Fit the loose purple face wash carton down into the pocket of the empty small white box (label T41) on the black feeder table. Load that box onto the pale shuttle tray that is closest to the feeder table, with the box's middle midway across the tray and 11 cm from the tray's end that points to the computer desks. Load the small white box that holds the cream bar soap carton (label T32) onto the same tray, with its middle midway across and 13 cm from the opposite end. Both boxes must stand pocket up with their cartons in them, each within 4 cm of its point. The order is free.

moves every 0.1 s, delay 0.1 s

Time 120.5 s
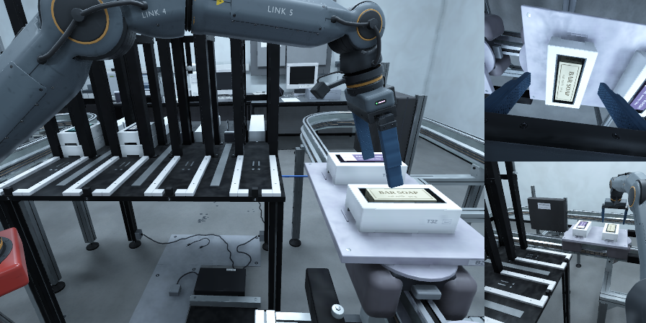C521 R572556378531595498507500600128e447483359

R495496499
hold
hold
hold
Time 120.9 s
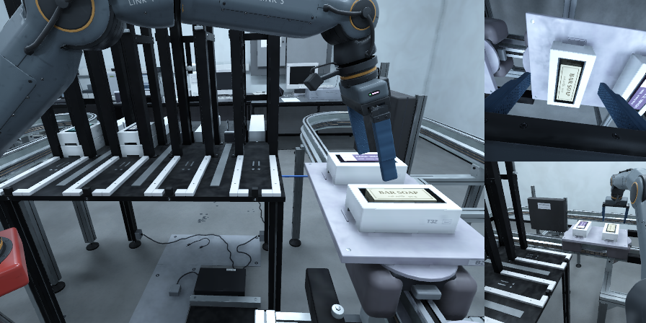C521 R570553377531595498508500600128e444481358

hold
hold
hold
hold
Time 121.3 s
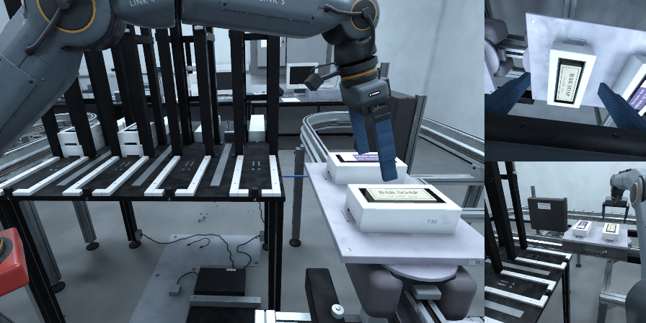C521 R570553377530595498508500600128e444481358

hold
hold
hold
